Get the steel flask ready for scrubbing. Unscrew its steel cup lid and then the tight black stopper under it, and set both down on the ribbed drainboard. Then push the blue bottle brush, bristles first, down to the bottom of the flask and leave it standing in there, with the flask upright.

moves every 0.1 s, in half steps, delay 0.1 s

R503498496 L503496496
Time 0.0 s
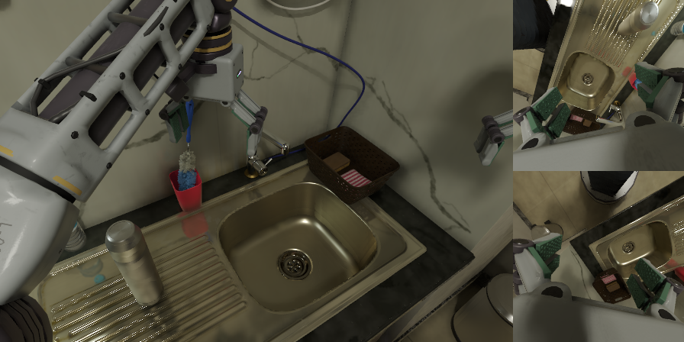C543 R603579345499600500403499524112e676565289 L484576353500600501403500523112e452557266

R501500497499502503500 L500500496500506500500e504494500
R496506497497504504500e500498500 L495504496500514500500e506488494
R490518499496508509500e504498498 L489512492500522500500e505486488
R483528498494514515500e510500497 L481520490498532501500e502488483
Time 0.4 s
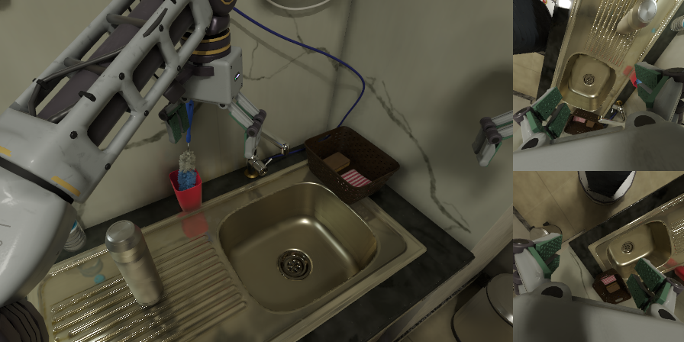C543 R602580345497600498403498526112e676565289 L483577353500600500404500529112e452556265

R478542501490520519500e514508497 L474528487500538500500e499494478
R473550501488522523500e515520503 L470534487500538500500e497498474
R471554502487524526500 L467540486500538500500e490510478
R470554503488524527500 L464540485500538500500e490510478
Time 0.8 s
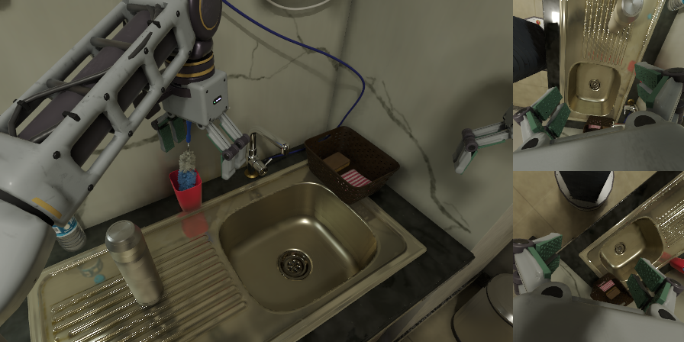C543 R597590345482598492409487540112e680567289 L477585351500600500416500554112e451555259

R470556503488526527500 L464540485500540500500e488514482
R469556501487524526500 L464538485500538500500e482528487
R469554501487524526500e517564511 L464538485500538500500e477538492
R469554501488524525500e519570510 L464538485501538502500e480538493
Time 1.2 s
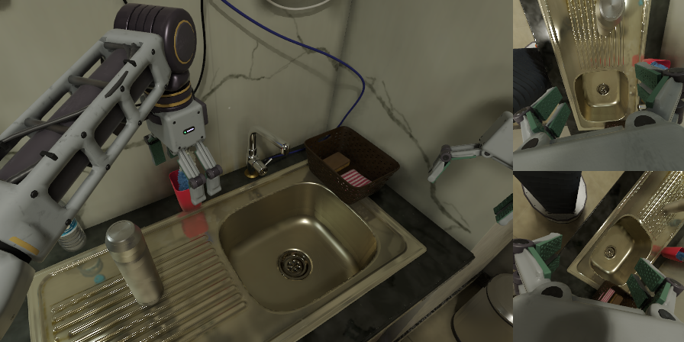C543 R590602347462592488422475558112e685577290 L469594349501600500435501576112e447560254

R470554503488526525500e521564505 L464538485501540502500e484534491
R470554503488526527500 L464536484500540500500e487528489
R469554501488524527500 L459530484498538501500
R471554502487524526500 L456526483500538500500
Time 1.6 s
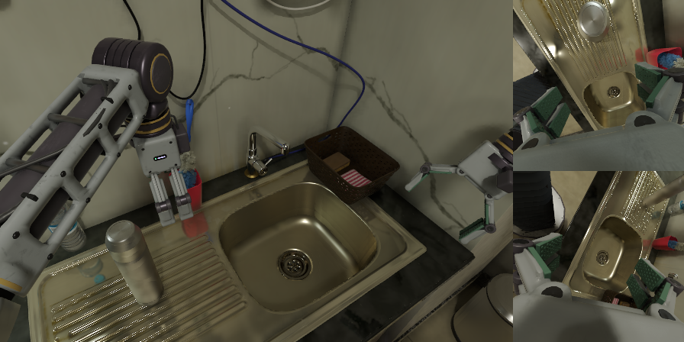C543 R582614348444582489440468574112e690590291 L461603347501600500461500592112e443567250

R470554503487524526500 L454524482501538502500
R470554503487526526500 L454522482501538502500
R470554503487526526500 L453520480500538500500
R470554503489524526500 L451520481500538500500
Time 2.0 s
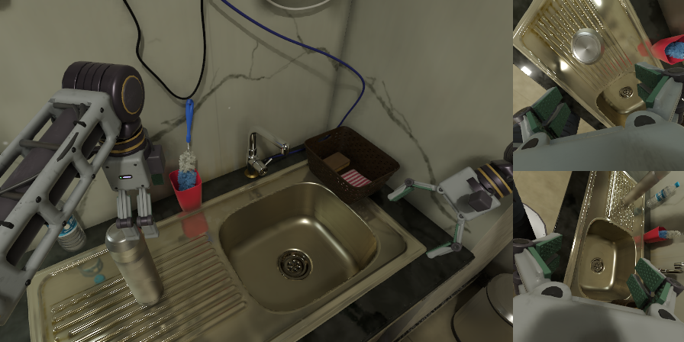C543 R576626349428569493461468586112e694603290 L450609344501600500489500599112e442570245

R470554503489524526500 L455518484501540502500
R471552502487526526500 L463516486499540503500
R470552503487526526500 L473512488499534503500
R471552505489524526500e501556486 L482506492500526500500
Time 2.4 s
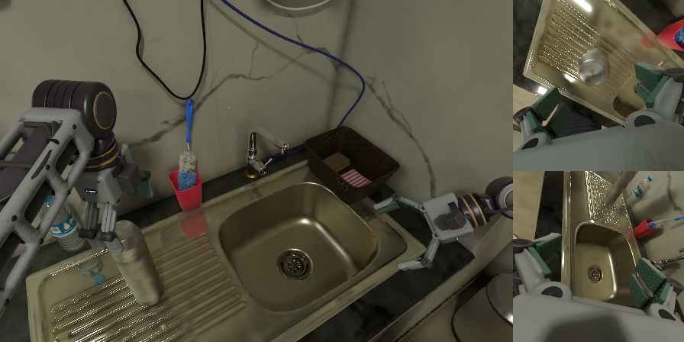C543 R569638351416554502484471594112e696615287 L441613341500600500518500598112e441572241

R467550507489524526500e494552489 L492500493500530500500
R464546509487526526500 L497498495500544500500
R460536511488524525500 L503498496500562500500e497508506
R459528513489522522500 L504496498500576500500
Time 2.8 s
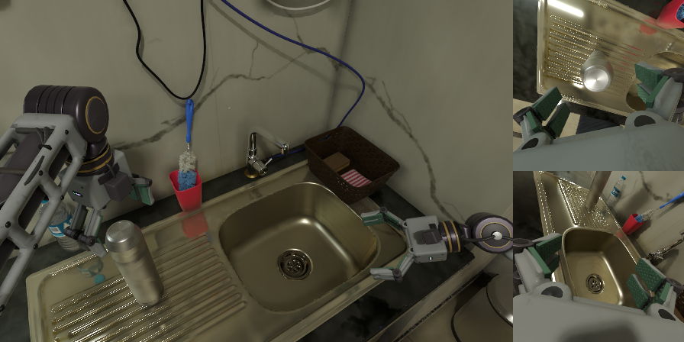C543 R561649353409538514506479598112e696626284 L439614341500600500545500589112e441573241

R456522515489522522500 L504496498500580500500
R451520518488524525500 L501498497502572499500
R449520519488524525500 L501496497502554499500
R455518518491522521500 L503496496500528500500
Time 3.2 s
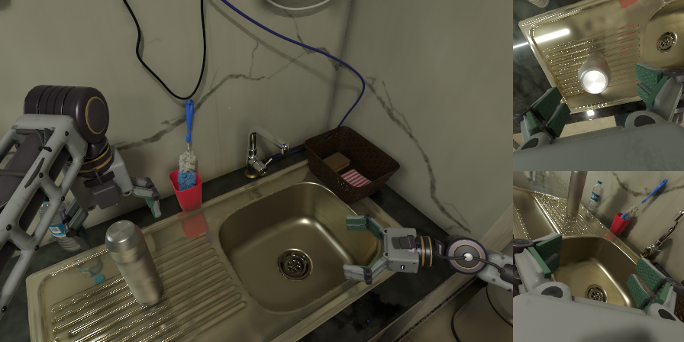C543 R551655357407524526525491596112e690635284 L439614341500600500585500552112e440576241

R462514514492518518500 L503496496
R474508510495514512500
R487504505497508506500 L503496496501500502500
R496498500499504503500
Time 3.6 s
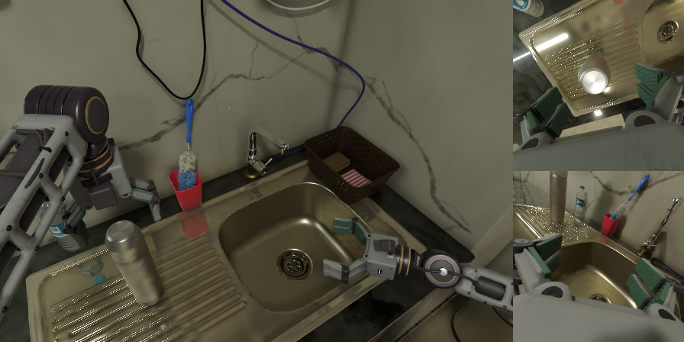C543 R544658360408515536537499593112e683640286 L439614341500600500589500546112e440576241

L501496497500500500500
L501496497
hold
hold
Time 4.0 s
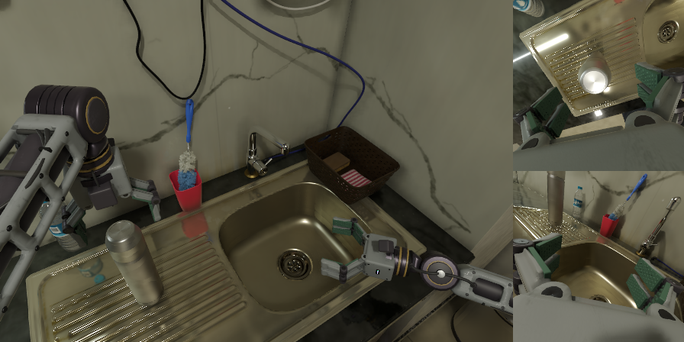C543 R543658360408515537538500593112e682639286 L439614341500600500589500546112e440576241

hold
R503494496 L503494496
R503492496 L503492494
hold
hold
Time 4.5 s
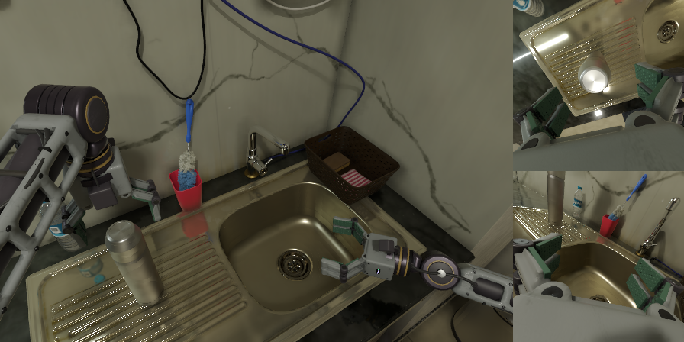C543 R543658360408515537538500593112e683639286 L439614340500600500589500546112e440576241

hold
L501502497
L501508497
L499516498
L497526499
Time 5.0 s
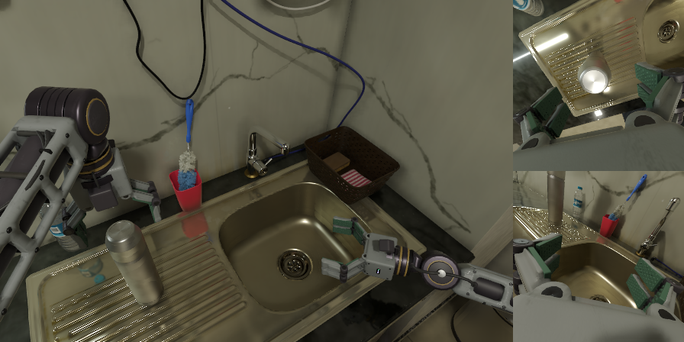C543 R543658360408515537537500593112e683639286 L439615340500600500589500546112e440576241

L496538500
L494544501
L494540501
L497532499
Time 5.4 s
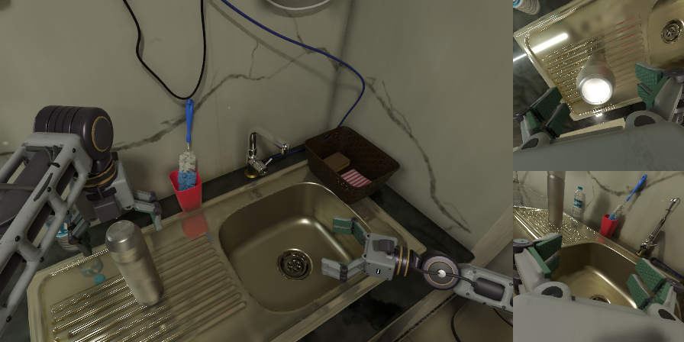C543 R543658360408515537537500593112e683639286 L438623341500600500589500546112e440577240

L499520498
L499510498
L501502497
hold
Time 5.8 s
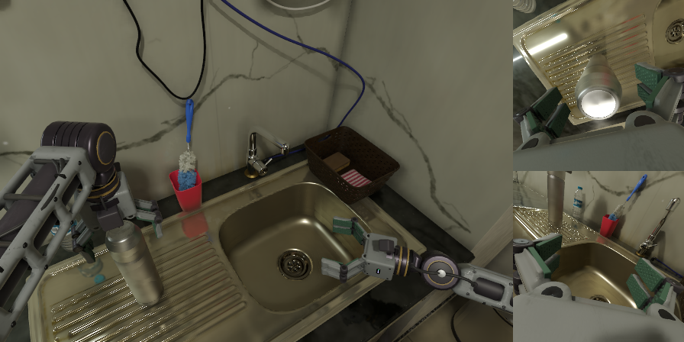C543 R543658360408515537537500593112e683639286 L437629341500600500589500545112e440577240

hold
hold
L502496499500500500460
L502496499500500500460
L503496496500500500460
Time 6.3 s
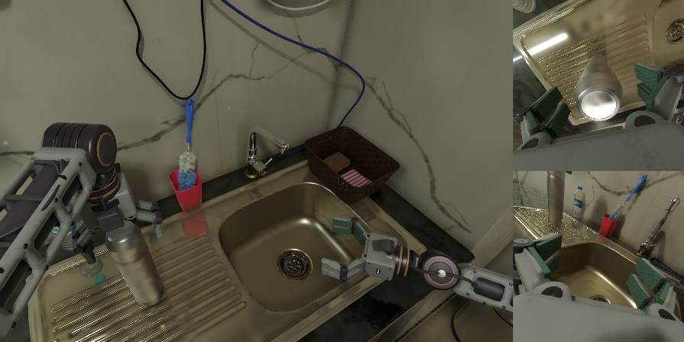C543 R543658360408515537537500593112e683639286 L437629342500600500589500545112e440577240

L503496496500500500460
L503496496500500500467
hold
hold
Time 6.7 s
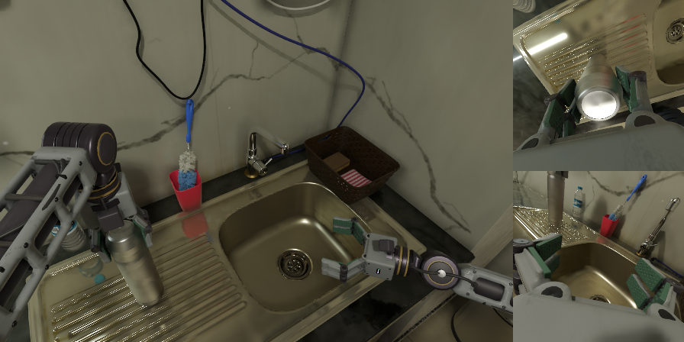C543 R543658360408515537537500593112e683639286 L437629341500600499589500545065e440577240

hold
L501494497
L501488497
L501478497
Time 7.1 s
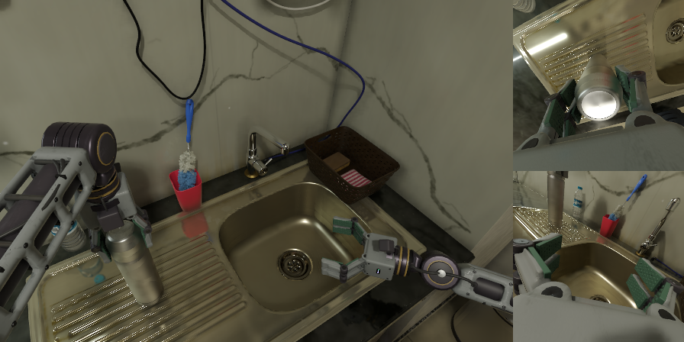C543 R543658360408515537537500593112e683639286 L437629341500600499589500545065e440577240

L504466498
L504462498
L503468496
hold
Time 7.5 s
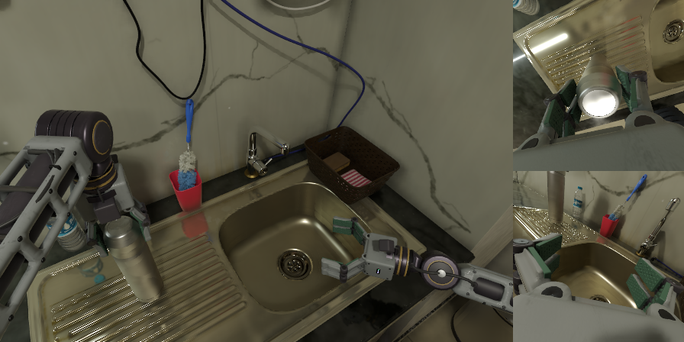C543 R543658360408515537537500593112e683639286 L437623342500600499589500545067e440577241

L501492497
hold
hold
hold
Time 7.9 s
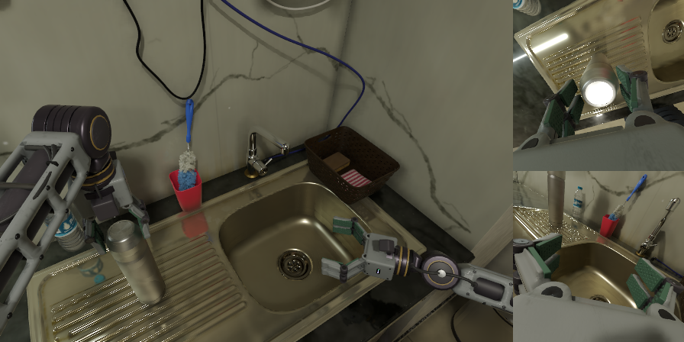C543 R543658360408515537537500593112e683639286 L437622342500600499589500546068e440577241

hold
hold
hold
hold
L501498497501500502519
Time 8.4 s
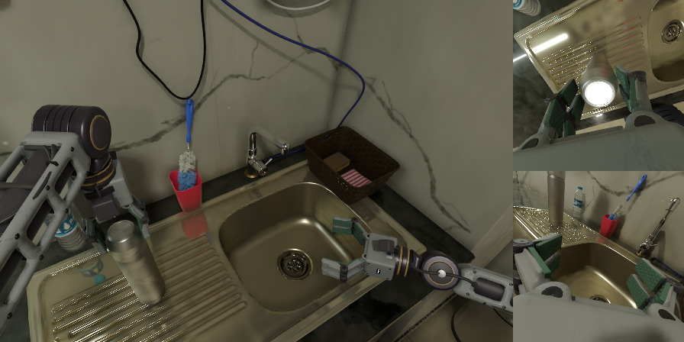C543 R543658360408515537537500593112e683639286 L437622342500600500589500545065e440577241

hold
hold
hold
hold
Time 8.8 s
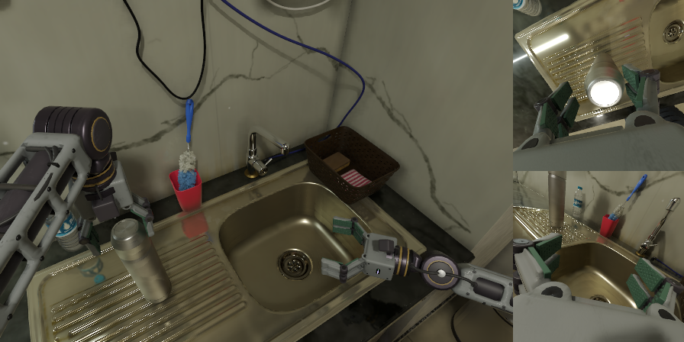C543 R543658360408515537537500593112e683639286 L437623342500600500589500545084e440577241

L503498496
L503502496
L501510497
L501516497
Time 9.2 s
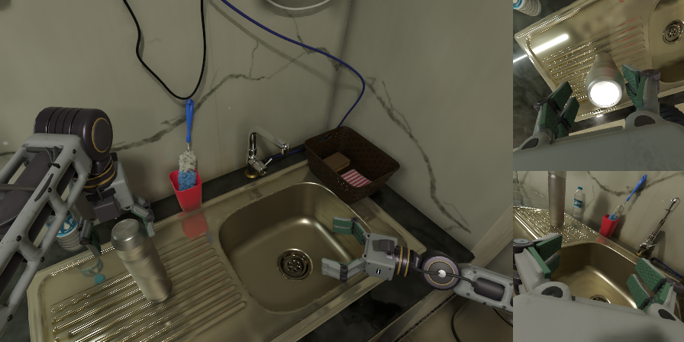C543 R543658360408515537537500593112e683639286 L437623342500600500589500545084e440577241

L503520496
L503520496
L503516496
L500510496
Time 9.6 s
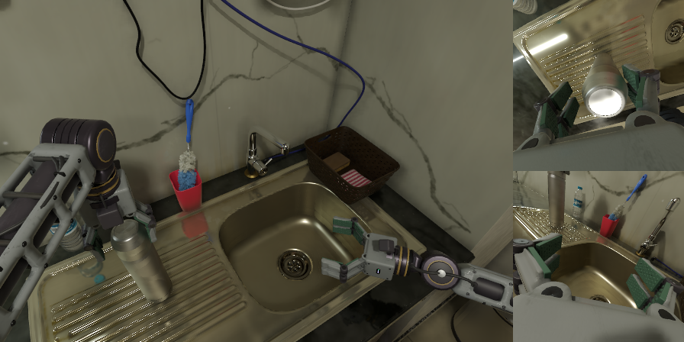C543 R543658360408515537537500593112e683639286 L437628342500600500589500545084e440577240

L500504496
hold
hold
L502496499500500500468
hold
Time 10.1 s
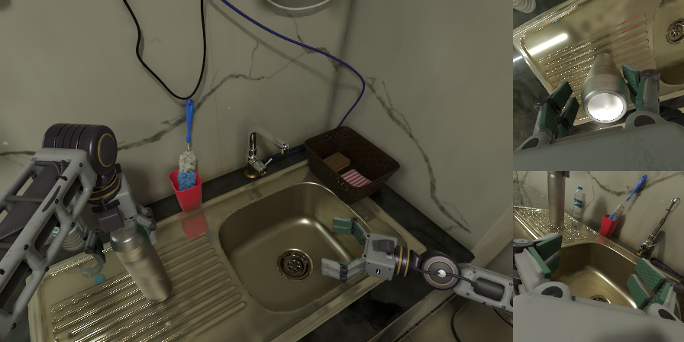C543 R543658360408515537537500593112e683639286 L437629341500600500589500545084e440577240

hold
hold
hold
hold
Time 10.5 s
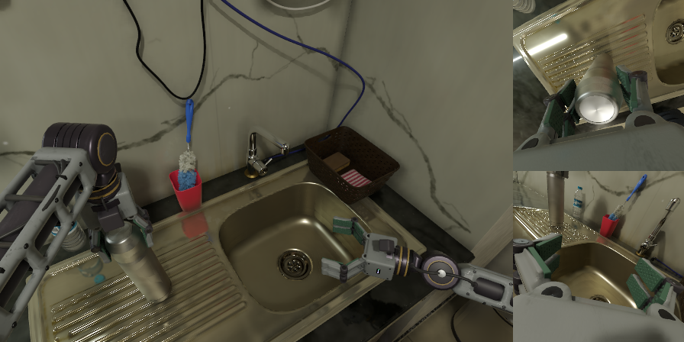C543 R543658360408515537537500593112e683639286 L437629342500600500589500545067e440577240

hold
L502494495
L503488496
L501476497
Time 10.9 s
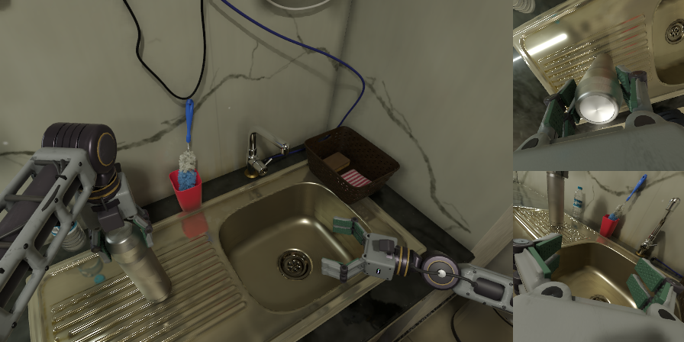C543 R543658360408515537537500593112e683639286 L437629341500600500589500545066e440577240

L502464499
L503462496
L503470496
L503480496
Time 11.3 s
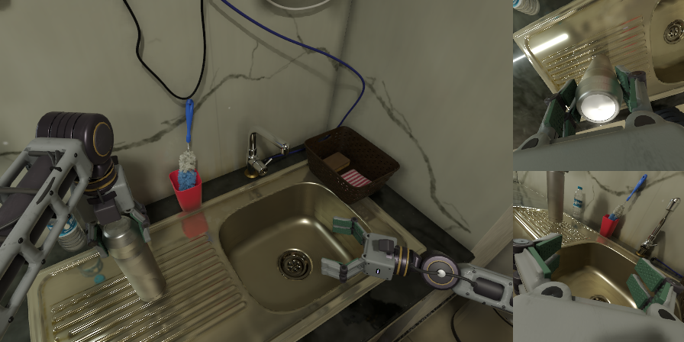C543 R543658360408515537537500593112e683639286 L437624341500600500589500545065e440577241

hold
hold
L512494500500504500500
L525494504500510500500
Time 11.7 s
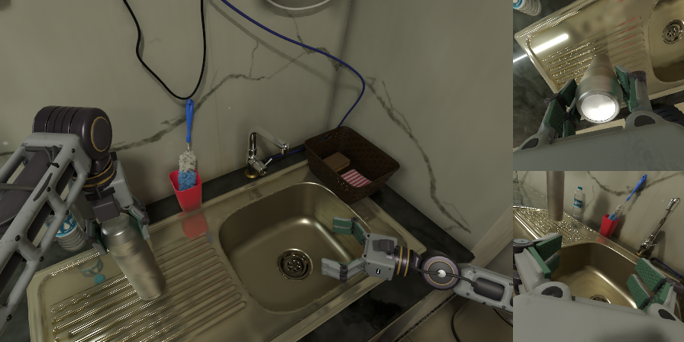C543 R543658360408515537537500593112e683639286 L437622341500600500589500545065e440577241

L546494509500516500500
L565496514502520499500
L581496519502522499500
L595494523500524500500
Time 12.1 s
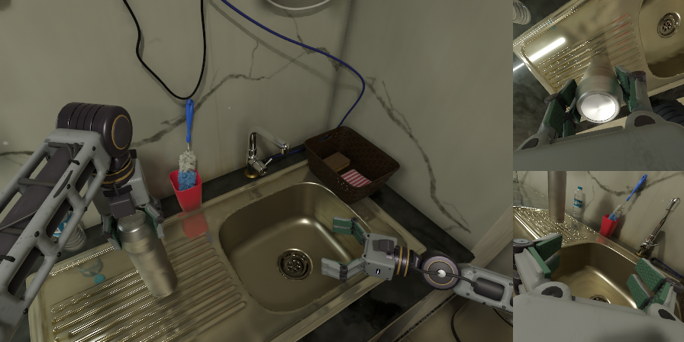C543 R543658360408515537537500593112e683639286 L446622344500600500593500536065e439578243

L599494523499524498500
L599496523499524498500
L599496523501522497500
L598496524502522499500
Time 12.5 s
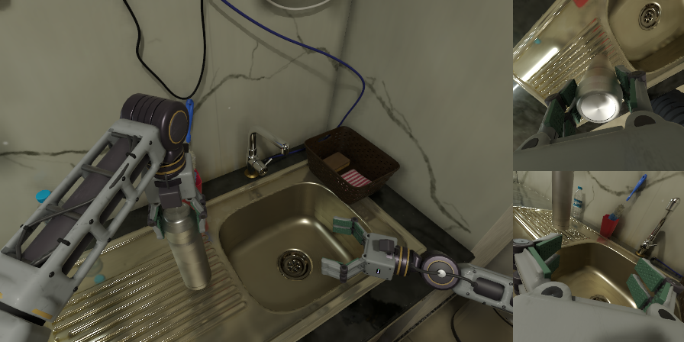C543 R543658361408515537538500593112e683639286 L466622349500600499598500519065e438585254

L591494520500522500500
L586496519500520500500
L576496517501518497500
L562496514502514499500
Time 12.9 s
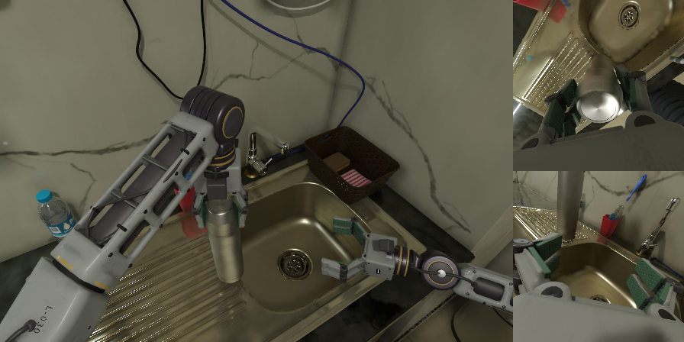C543 R543658361408515537538500593112e683638287 L486622354499600500600501503065e440597270

L550494509500512500500
L550494509500512500500e525534553
L554496511500512500500e521514546
L560496513502514499500e521502543
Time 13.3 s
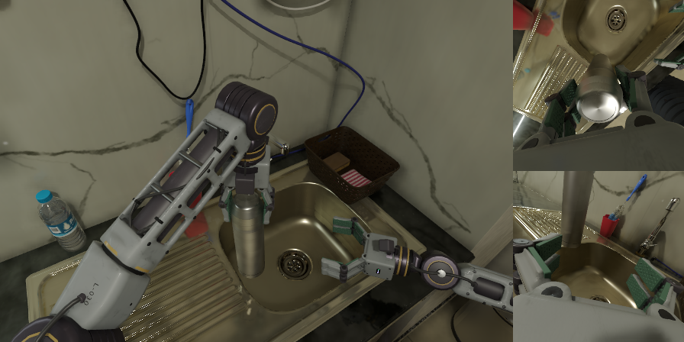C543 R543658360408515537537500593112e683638287 L497622357500600500600500493065e445607282

L565494514501516497500e527502549
L573492517499516498500e533504555
L584496520500520500500e543498565
L590496521502520499500e543494561
